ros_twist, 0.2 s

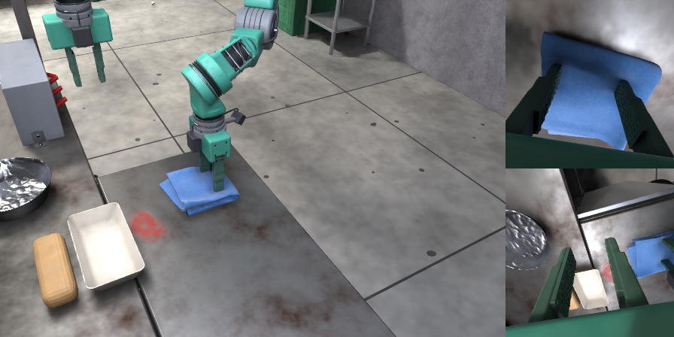R 472 2 1145, 0 0 -100, -71 71 0, 36. L 459 257 949, 0 1 -100, 71 71 1, 65. Base. Camera 1133 538 1561, -75 -21 -62, -29 96 3

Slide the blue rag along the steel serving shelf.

right_twist: {linear: {x: -0.027, y: -0.019, z: -0.083}, angular: {x: 0.00, y: 0.00, z: 0.00}}
right_gripper: {position: 0.036}
left_twist: {linear: {x: -0.023, y: -0.018, z: 0.028}, angular: {x: 0.00, y: 0.00, z: 0.00}}
left_gripper: {position: 0.065}
cmd_vel: {linear: {x: 0.000, y: 0.000}, angular: {z: 0.00}}
